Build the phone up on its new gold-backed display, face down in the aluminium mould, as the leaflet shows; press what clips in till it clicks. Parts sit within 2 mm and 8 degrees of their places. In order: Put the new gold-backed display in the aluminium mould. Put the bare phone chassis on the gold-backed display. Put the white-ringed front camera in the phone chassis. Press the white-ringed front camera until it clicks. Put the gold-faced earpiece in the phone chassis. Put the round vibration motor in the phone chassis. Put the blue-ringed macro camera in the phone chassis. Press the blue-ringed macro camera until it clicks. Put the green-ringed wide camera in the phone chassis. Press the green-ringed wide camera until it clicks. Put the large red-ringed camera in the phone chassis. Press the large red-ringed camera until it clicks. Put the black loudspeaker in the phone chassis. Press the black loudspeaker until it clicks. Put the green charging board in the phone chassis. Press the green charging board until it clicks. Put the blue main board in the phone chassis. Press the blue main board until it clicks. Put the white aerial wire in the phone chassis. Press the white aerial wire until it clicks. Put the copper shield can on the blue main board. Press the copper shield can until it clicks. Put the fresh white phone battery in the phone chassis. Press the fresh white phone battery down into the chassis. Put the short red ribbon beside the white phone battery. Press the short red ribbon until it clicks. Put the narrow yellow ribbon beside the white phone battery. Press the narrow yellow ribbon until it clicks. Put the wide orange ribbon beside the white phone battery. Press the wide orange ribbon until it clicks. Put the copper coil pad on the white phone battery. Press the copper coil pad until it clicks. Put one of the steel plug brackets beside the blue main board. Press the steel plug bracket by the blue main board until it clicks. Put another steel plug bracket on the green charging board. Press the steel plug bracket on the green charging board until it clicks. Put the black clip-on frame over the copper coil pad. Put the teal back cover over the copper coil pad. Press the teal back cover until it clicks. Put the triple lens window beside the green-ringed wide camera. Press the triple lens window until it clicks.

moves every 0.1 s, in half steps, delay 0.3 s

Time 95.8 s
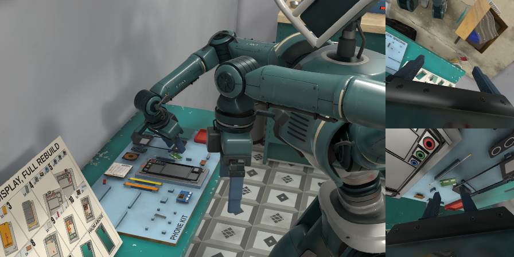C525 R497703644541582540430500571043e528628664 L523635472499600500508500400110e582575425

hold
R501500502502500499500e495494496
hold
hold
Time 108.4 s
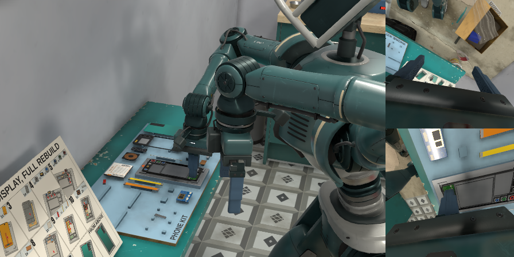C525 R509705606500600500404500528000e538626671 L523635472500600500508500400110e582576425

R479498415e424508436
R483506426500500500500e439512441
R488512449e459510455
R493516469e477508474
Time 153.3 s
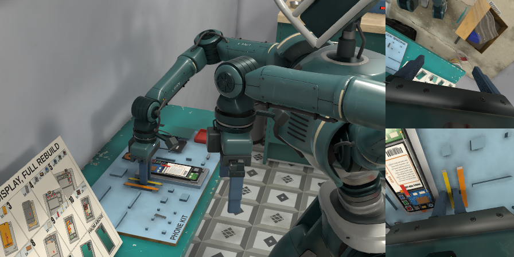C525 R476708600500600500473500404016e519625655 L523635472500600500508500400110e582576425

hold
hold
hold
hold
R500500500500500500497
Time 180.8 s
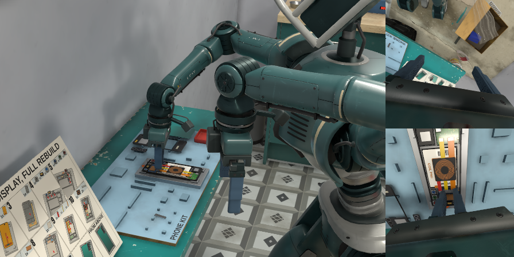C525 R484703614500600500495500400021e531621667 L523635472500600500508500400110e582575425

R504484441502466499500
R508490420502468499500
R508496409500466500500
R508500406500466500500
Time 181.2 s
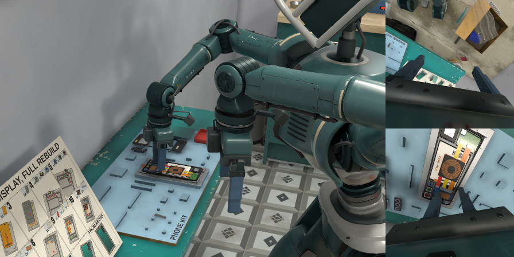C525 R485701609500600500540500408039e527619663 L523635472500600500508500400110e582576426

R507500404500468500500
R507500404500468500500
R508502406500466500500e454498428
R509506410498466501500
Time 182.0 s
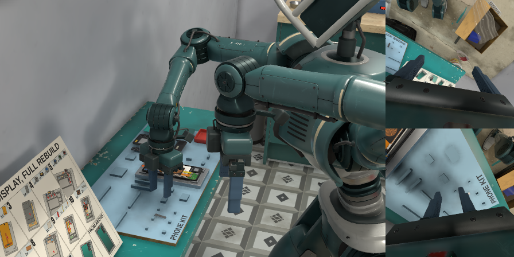C525 R488700570500600501578501438039e507620638 L523635472500600500508500400110e582575425

R500514493
R500504500500498500500
hold
R500500500500500500500
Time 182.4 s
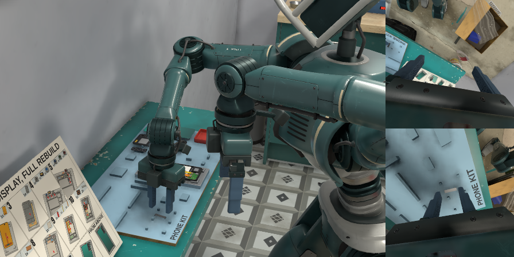C525 R489705560500600500589500455039e504623629 L523635472500600500508500400110e582575425

R500502500
R501512502
R501520502500502500500
R500518500
R499510498
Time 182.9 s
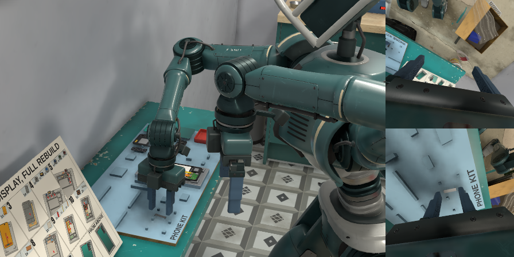C525 R489706560500600500590500456039e504624628 L523635472500600500508500400110e582575425

R500506500
R500504500
hold
hold
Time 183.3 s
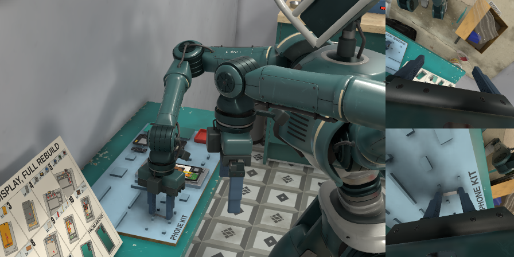C525 R489709560500600500589500455039e504626628 L523635472500600500508500400110e582575425

R500500500500500500488
hold
hold
hold
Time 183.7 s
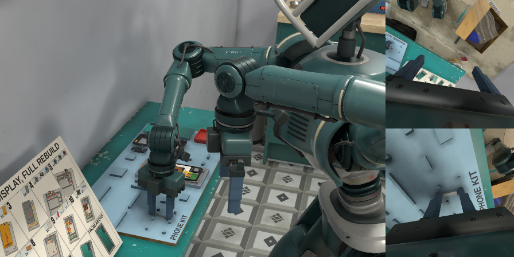C525 R489710560500600500589500455039e504626628 L523635472500600500508500400110e582575425

hold
R500500500500500500495
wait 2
R500486500
R500476500500506500500
R500482500500536500500
R500494500500570500500
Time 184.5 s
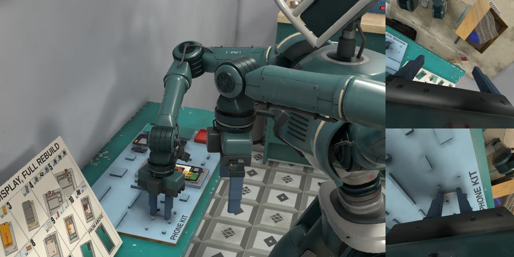C525 R489710560500600500589500455031e504626628 L523635472500600500508500400110e582575425

R500500500500584500500
R501498502500582500500
R505484511500564500500
R511470526500544500500e509476530
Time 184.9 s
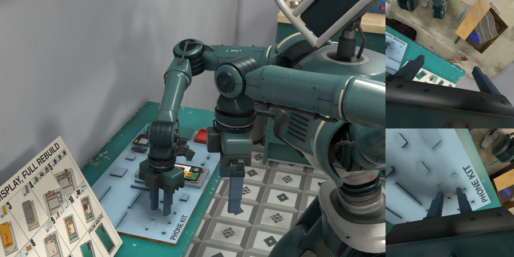C525 R489706560500600500574500432031e504625629 L523635472500600500508500400110e582575425

R523468556500536500500e522474555
R535478584500534500500
R540490597499532498500
R540498600501532497500
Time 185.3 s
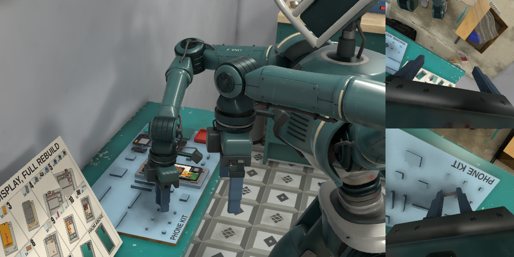C525 R490703563500600500533500405031e505624632 L523635472500600500508500400110e582575425

R540500600502532499500
R540500597500532500500
R537504588500534500500
R531510575502532499500
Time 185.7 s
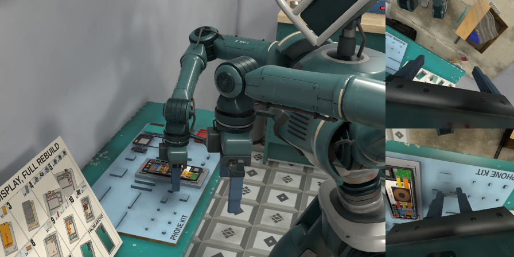C525 R498700584500600500507500400031e517621652 L523635472500600500508500400110e582575425

R522516552502526499500
R513518532502520499500
R505512516
R500504504500502500500
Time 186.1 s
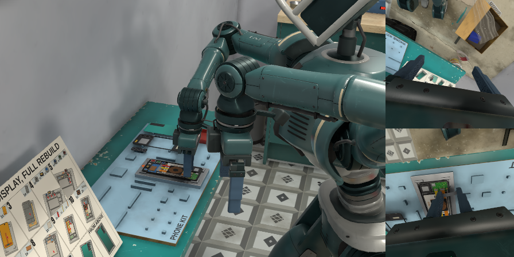C525 R506701603500600500482500402031e534621668 L523635472500600500508500400110e582575425

R500500500
hold
hold
R500504500
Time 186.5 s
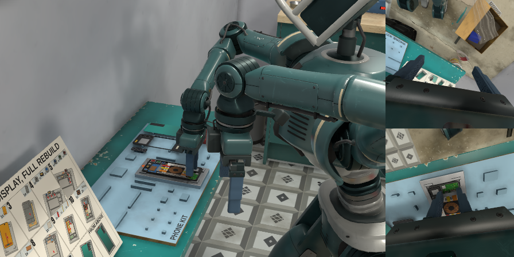C525 R508703608500600500473500404031e538622671 L523635472500600500508500400110e582575425

R502508499500502500500
R502508499
R500506500
R500504500
R500504500500500500514
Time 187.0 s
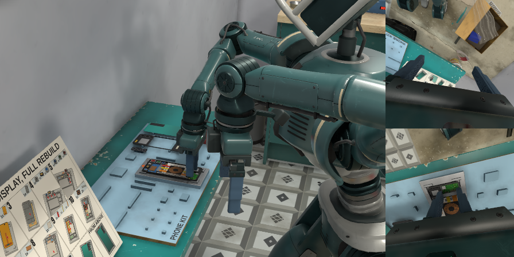C525 R508704607500600500472500404031e538622671 L523635472500600500508500400110e582575425

R500502500500500500504
hold
hold
hold
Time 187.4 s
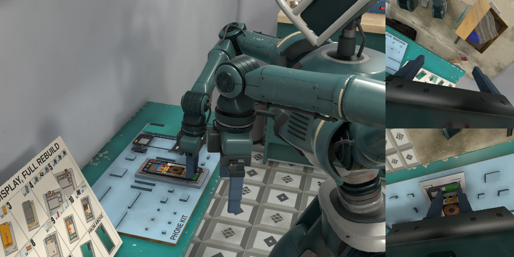C525 R508705607500600500472500404035e538623671 L523635472500600500508500400110e582575425

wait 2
R500496500
R500492500
R499494498
hold
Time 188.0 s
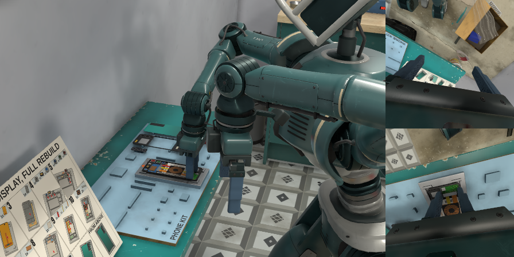C525 R508705607500600500472500404035e538623671 L523635472500600500508500400110e582575425

hold
R500500500500500500465
hold
hold
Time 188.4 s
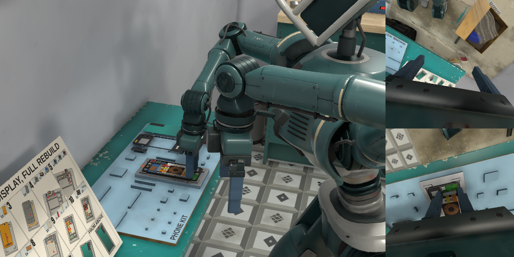C525 R508704607500600500472500404035e538622671 L523635472500600500508500400110e582575425

hold
hold
hold
hold
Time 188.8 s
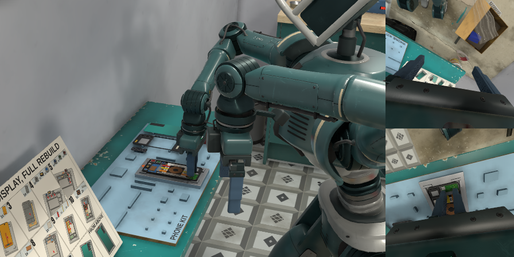C525 R508704607500600500472500404011e538622671 L523635472500600500508500400110e582575425

R500502500
R500506500
R500508500
R500508500
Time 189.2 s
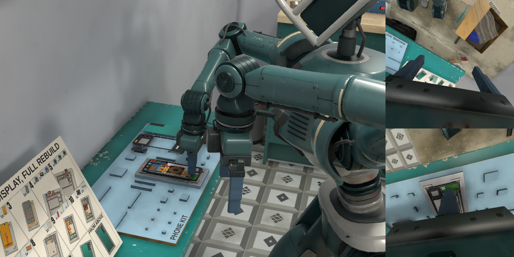C525 R508704607500600500472500404000e538622671 L523635472500600500508500400110e582575425

R500508500
hold
hold
R496490509
R488474523500500500540
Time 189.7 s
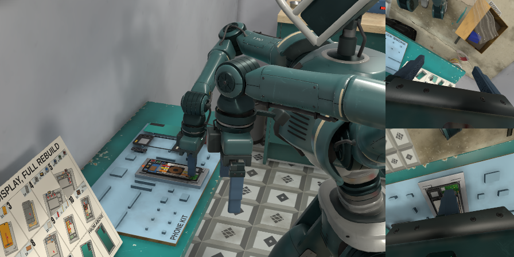C525 R508705607500600500472500404000e537623670 L523635472499600500508500400110e582575425

R475472551500500500540
R462482579500500500540
R456492593500500500540
R455496595500500500540
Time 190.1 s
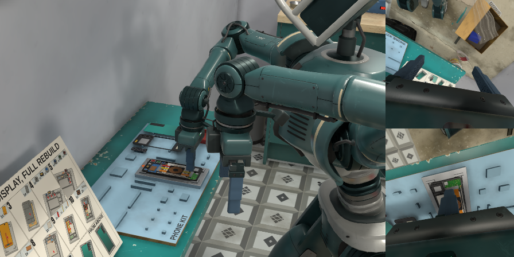C525 R506702611500600500472500404003e540622672 L523635472500600500508500400110e582575425

R453498596500500500540
R453500596500500500540
R456502597501500502540
R457504594501500502532
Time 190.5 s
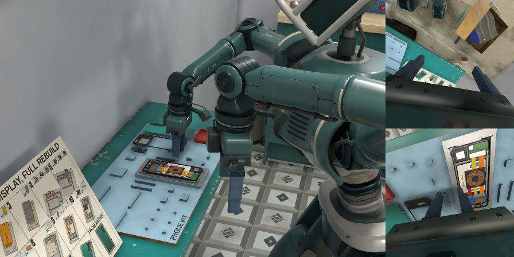C525 R497700632500600500472500404039e550620677 L523635472500600500508500400110e582575425

R459508583
R465516570
R477522547e481500495
R487522524
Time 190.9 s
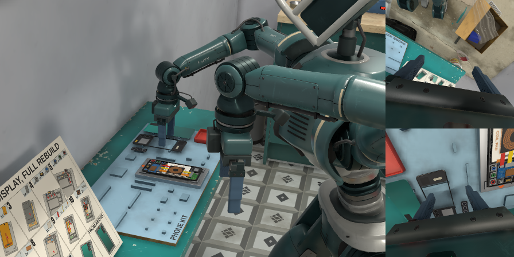C525 R487700653500600500472500404075e553620678 L523635472499600500508500400110e582575425

R495514510
R499506503
hold
hold
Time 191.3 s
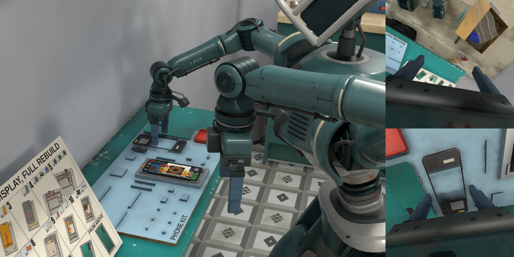C525 R483705662500600500472500404084e550620677 L523635472500600500508500400110e582575425

R499508498
R502514499
R502514499501500497500
R500510500
R500506500500500500500
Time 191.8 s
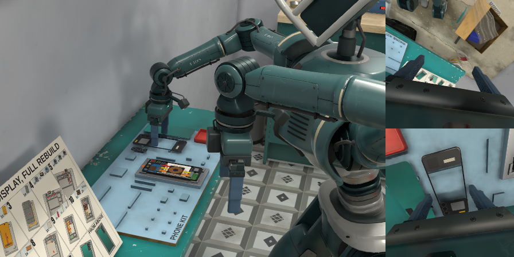C525 R483706662500600500472500404084e550621677 L523635472499600500508500400110e582575425

hold
hold
R500500500500500500486
hold
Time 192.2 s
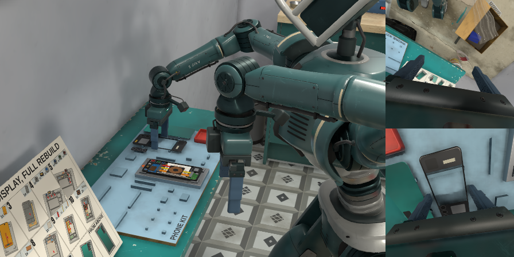C525 R483708662501600501472501404084e549621676 L523635472500600500508500400110e582575425

hold
hold
hold
R500500500500500500494
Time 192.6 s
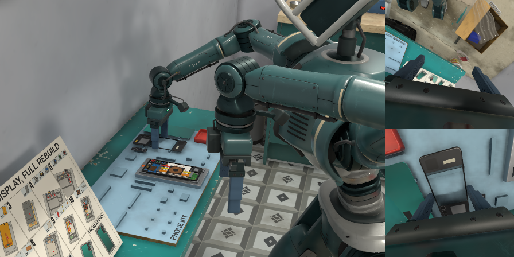C525 R483708662501600501472501404075e549621676 L523635472500600500508500400110e582575425

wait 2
R501480495
R505462481
R512460451
R521470419
R525484403
R526494397
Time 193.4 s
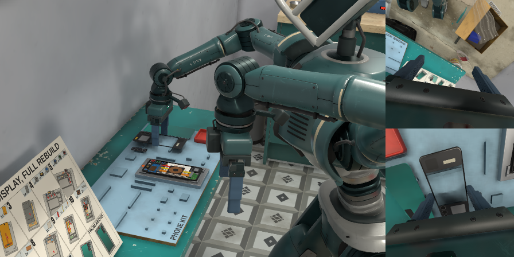C525 R483704660500600500472500404075e550620677 L523635472500600500508500400110e582575425

R526500397e468496489
R526502397e459494483
R523504407e457498479
R520510422
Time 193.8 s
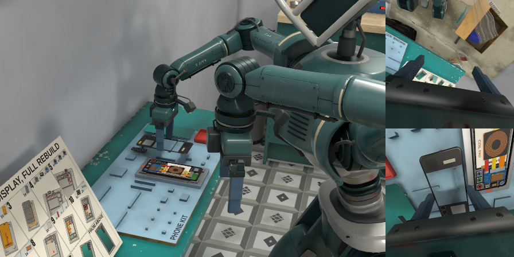C525 R488699640500600501472501404075e548620676 L523635472500600500508500400110e582575425

R513514445
R510516466
R504512484
hold
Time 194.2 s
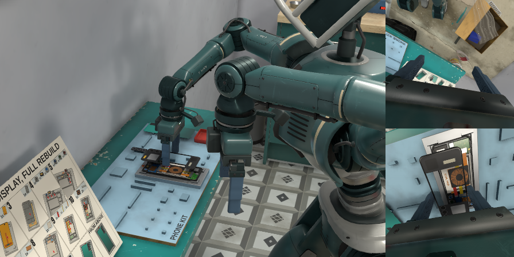C525 R494701618500600501472501404075e538620671 L523635472500600500508500400110e582575426

hold
hold
hold
R500502500
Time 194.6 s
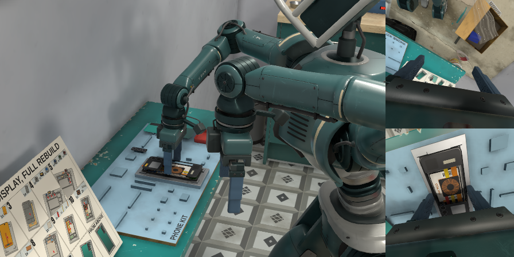C525 R494703615500600500472500404075e536621670 L523635472500600500508500400110e582575426

R500504500
R500506500
R500506500
R500506500
R500506500
R500506500
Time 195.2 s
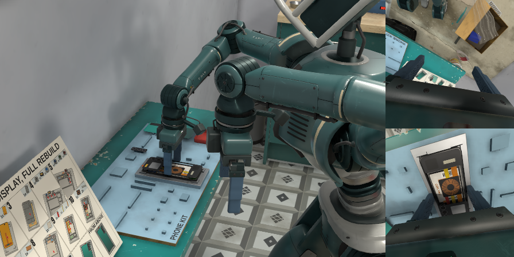C525 R494704615500600500472500404075e536621670 L523635472500600500508500400110e582575425

R501506502
R501506502
hold
hold
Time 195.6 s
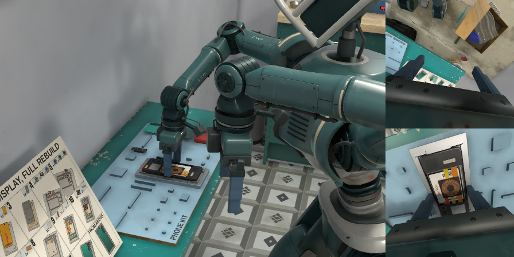C525 R494705615500600500472500404075e536621670 L523635472499600500508500400110e582575425

R500502500501500502500
R500498500501500502514
R500498500500500500505
hold
hold
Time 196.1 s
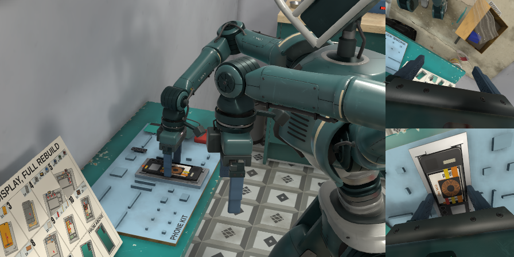C525 R494705615500600501472500404075e536621670 L523635472500600500508500400110e582575425

R499498503
R500486512
R499472526500500500504
R495474557
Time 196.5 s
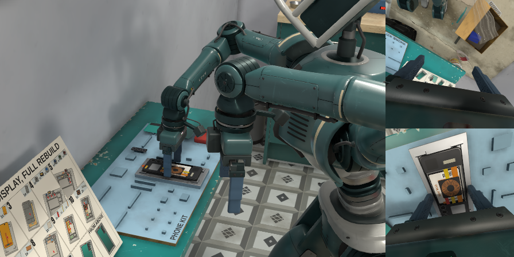C525 R494705615500600501472500404080e536621670 L523635472500600500508500400110e582575425

R493484589
R492494603
R493498605
R491500604
